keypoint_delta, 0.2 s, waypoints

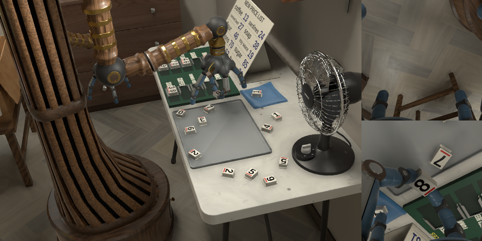R 77 951 1489, 0 100 -1, -41 1 91, 29, tips 0 -23 175, 116 0 177, 0 26 176, -115 0 177. L -477 1207 1982, 0 100 0, 44 0 -90, 195, tips 0 110 179, 110 0 179, 0 -110 179, -110 0 179. Base. Camera 1774, -5 58 81, 100 8 0

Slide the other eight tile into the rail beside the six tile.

R483503576503501520498500483t500523486i500500500m499462474r500500500 L500499500501501500501501500 B500500500
